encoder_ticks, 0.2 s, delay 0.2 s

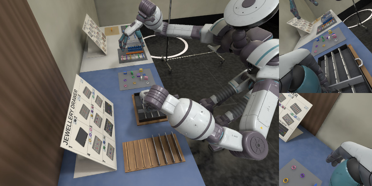R joints 114 52 -44 111 -115 103 -136, 746 -274 234, 0 0 -100, 100 0 0, 119, tips 21 -14 152, 30 130 154, 6 130 155. L joints 100 39 -43 91 96 -86 -41, 785 145 66, 3 -8 -100, -9 99 -8, 0, tips 22 -48 153, 25 -66 155, 9 -56 79. Torso joints 280. Base. Camera 966 719 742, -17 -71 -68, -96 28 -5
3340,2639,1552,3309,734,3215,499,119,21,-14,152,30,130,154,6,130,155,3182,2496,1558,3086,3143,1066,1577,0,22,-48,153,25,-66,155,9,-56,79,280,0,0,2048

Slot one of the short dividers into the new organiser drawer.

3340,2640,1552,3309,735,3215,499,119,21,-13,152,30,130,154,6,130,155,3170,2499,1561,3085,3150,1075,1571,0,23,-59,149,27,-55,151,9,-56,79,280,0,0,2048
